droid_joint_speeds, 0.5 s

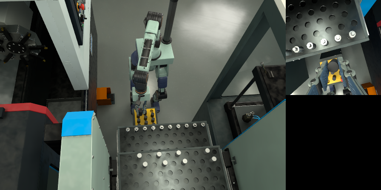R joints 15 19 -4 87 6 61 -19, 567 -159 406, 25 -1 -97, -5 -100 0, 24. Torso joints 420. Base. Camera 1144 -276 1723, -46 10 -88, 13 99 4

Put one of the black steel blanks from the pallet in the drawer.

[0.09, 0.63, 0.00, -1.05, 0.04, 0.42, -0.02, 0.90, 0.000, 0.000, 0.000, 0.000]
